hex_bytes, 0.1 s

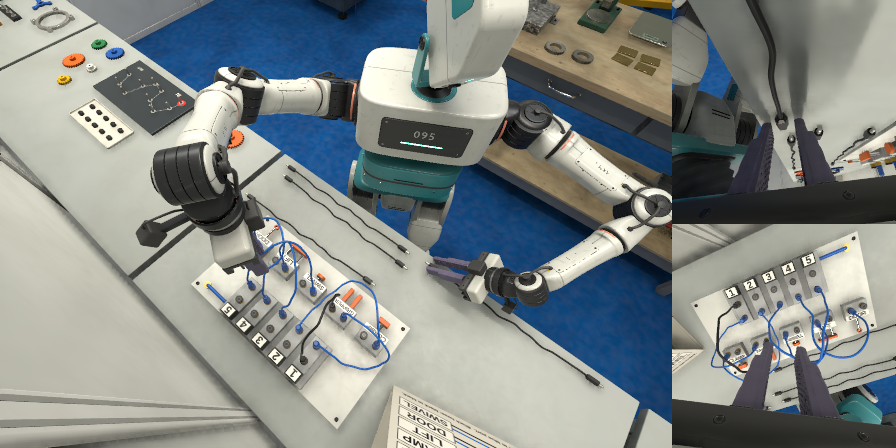R -136 553 239, 9 100 4, -34 0 94, 27. L 285 894 369, -59 65 48, -63 0 -78, 27. Base. Camera 1767, 0 87 49, 100 0 0

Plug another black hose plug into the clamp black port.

800800800800800800C9080A80680B800800800C90800800800
